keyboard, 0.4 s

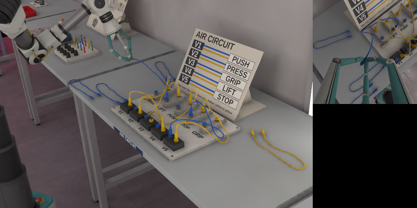R -179 733 1798, 36 93 -1, -55 20 -81, 4, tips 0 -11 198, 6 5 197, -2 7 197. Base. Camera 902, -3 48 88, 100 7 0

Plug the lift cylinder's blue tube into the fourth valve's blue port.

> d6 r77 s2 k4 e5 l15 z29 thumb 0 3 -1 index -3 -1 -2 middle 3 -2 -2
